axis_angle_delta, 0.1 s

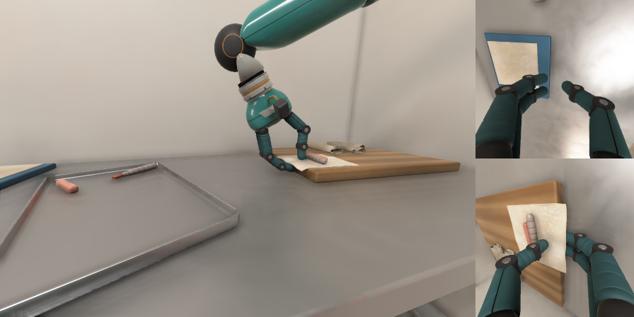R 512 -256 877, -5 -52 -85, 9 85 -53, 20, tips 0 -19 145, 12 18 147, -12 18 147. L 507 308 935, 19 0 -98, -98 1 -19, 21, tips 0 20 145, 12 -19 146, -12 -18 147. Base. Head -18 12. Camera 184 -29 958, 93 -30 -21, -31 -95 0

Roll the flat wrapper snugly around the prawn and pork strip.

right position: 0.0 0.0 0.3; rotation: 0.95 -0.31 0.00 0.5; gripper: 2.0; thumb: 0.0 0.0 0.0; index: 0.0 0.0 0.0; middle: 0.0 0.0 0.0
left gripper: 2.2; thumb: 0.0 0.0 0.0; index: 0.0 0.0 0.0; middle: 0.0 0.0 0.0
base: 0.0 0.0 0.0
